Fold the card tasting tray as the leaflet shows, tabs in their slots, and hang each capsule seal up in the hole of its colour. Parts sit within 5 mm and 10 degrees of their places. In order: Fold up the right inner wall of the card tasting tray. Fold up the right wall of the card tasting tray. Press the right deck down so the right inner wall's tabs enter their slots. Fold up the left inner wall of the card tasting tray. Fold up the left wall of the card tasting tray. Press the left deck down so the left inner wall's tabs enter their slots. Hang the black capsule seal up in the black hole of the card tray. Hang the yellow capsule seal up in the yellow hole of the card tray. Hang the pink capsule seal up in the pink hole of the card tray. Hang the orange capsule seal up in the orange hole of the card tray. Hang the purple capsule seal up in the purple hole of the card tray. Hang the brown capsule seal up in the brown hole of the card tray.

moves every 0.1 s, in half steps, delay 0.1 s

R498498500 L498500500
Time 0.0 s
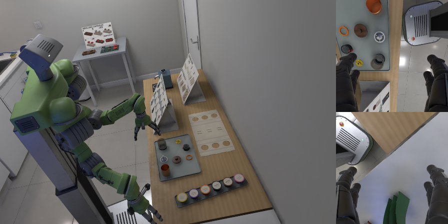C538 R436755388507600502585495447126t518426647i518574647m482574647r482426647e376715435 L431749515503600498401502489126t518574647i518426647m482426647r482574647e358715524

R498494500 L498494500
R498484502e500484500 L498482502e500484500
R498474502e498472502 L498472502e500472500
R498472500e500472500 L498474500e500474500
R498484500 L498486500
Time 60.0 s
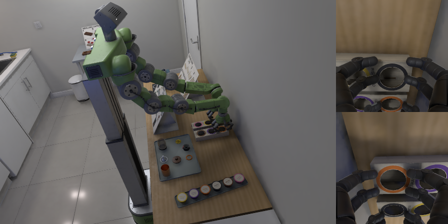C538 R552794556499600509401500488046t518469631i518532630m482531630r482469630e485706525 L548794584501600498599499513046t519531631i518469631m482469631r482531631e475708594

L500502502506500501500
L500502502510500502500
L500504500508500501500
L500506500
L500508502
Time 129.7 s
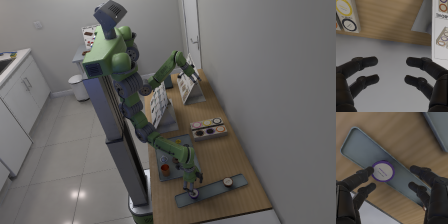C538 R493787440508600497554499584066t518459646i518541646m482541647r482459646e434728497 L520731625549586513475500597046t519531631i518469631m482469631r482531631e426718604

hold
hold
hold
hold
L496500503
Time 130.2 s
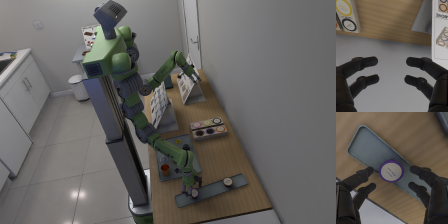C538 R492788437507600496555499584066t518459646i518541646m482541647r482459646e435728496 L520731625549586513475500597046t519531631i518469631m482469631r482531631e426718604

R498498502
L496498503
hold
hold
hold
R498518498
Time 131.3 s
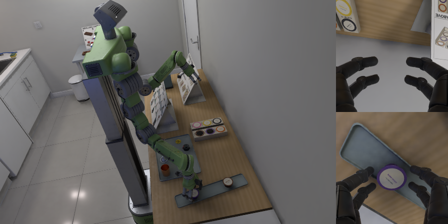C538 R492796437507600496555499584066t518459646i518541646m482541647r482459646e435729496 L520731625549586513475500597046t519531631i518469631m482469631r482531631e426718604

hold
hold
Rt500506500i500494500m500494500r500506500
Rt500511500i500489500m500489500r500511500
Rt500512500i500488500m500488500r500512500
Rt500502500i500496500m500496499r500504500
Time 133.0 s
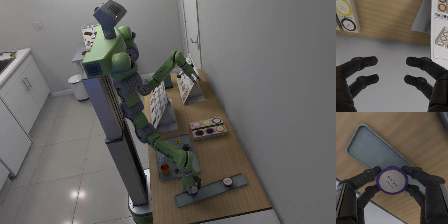C538 R492789437508600496555499583035t518474646i518525646m482525646r482475646e435728496 L520731625549586513475500597046t519531631i518469631m482469631r482531631e426718604

hold
hold
R517476530500494500500i500500501r500500501
R536452561500488500500m500500501
R547454582500486500500
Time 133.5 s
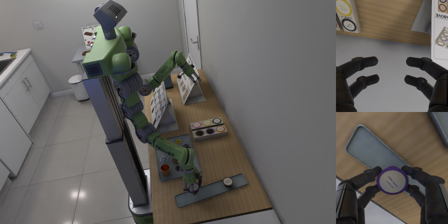C538 R494785441508600496552500585035t518474646i518525646m482525646r482475646e435728497 L520731625549586513475500597046t519531631i518469631m482469631r482531631e426718604

R549470592500486502500
R549480596502484502500t500499500i500501500m500501500r500499500
R549484596502484500500
R545490596502484500500
R544492598502486500500r500499500
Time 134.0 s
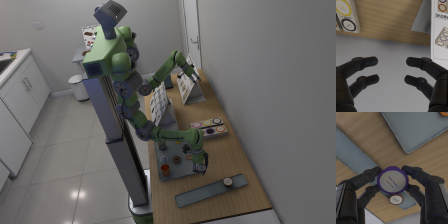C538 R508778465507600496540501592036t518473646i518526646m482526647r482475647e435727500 L520731625549586513475500597046t519531631i518469631m482469631r482531631e426718604

R542492601502486500500
R540494601502484500500
R538498603504484499500
R534500604504486499500
R532500602502486500500
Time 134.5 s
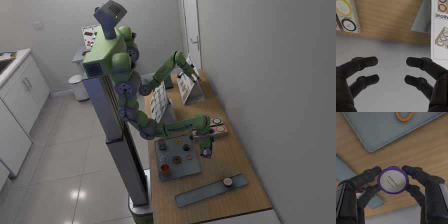C538 R519777492506600498527501596037t518473646i518526646m482527647r482474647e439727502 L520731625549586513475500597046t519531631i518469631m482469631r482531631e426718604

R530500603502484500500
R528502605502484500500
R525504605502484500500
R521506606502486500500
R519506606504486499500
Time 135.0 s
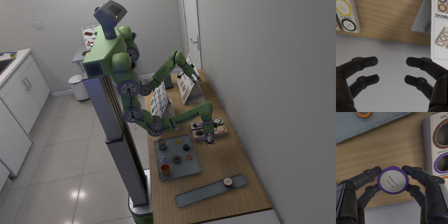C538 R527778523506600498512501599037t518473646i518526646m482527647r482474647e449726508 L520731625549586513475500597046t519531631i518469631m482469631r482531631e426718604

R517508607504484499500
R513512607502484500500
R506518606502484500500
R501522597502486500500
R497516561
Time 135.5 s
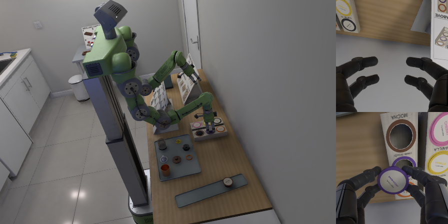C538 R530782549505600499500501600037t518473646i518526646m482527647r482474647e456724516 L520731626549586513475500597046t519531631i518469631m482469631r482531631e426718603

hold
hold
hold
hold
hold
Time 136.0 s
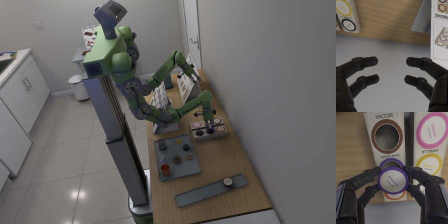C538 R530783554506600500498500600037t518473646i518526646m482527647r482474647e458723519 L520731625549586513475500597046t519531631i518469631m482469631r482531631e426718603

L500500500
R500500498 L500500498
hold
R500498498
hold
hold
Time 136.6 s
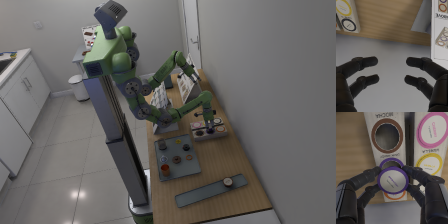C538 R531783554506600500498500600037t518473646i518526646m482527647r482474647e458723519 L520731625549586513475500597046t519531631i518469631m482469631r482531631e426718603

R500516498
R499532496
R499534496
R498524498
R498512498
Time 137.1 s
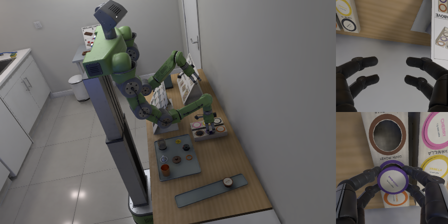C538 R531789553505600500498500600037t518473646i518526646m482527647r482474647e458724519 L520731625549586513475500597046t519531631i518469631m482469631r482531631e426718603

hold
hold
hold
Rt500497500i500504500m500503500r500496500
Rt500491500i500510500m500509500r500490500
Rt500487500i500514500m500513500r500486500
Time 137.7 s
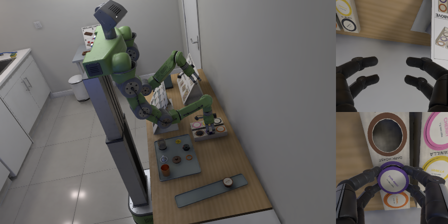C538 R531790553506600500498500600040t518471646i518528646m482528647r482472647e458724519 L520731625549586513475500597046t519531631i518469631m482469631r482531631e426718603

Rt500489500i500513500m500511500
hold
Ri500503500
hold
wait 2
R498482500
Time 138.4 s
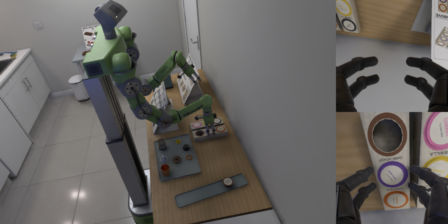C538 R531790553506600500498500600067t518459646i518541646m482540647r482460647e458724519 L520731625549586513475500597046t519531631i518469631m482469631r482531631e426718603

R499464492
R502458459500504500500
R506462422500508500500
R507474400500510500500
R509488391500510498500
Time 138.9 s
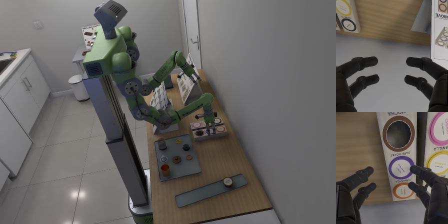C538 R532782543506600501501499600067t518459646i518541646m482541647r482460647e456724513 L520731626549586512475500597046t519531631i518469631m482469631r482531631e426718604

R509496389498510498500
R509498389498510498500
R509498391498510498500
R508500394498510498500
R508502394498512498500
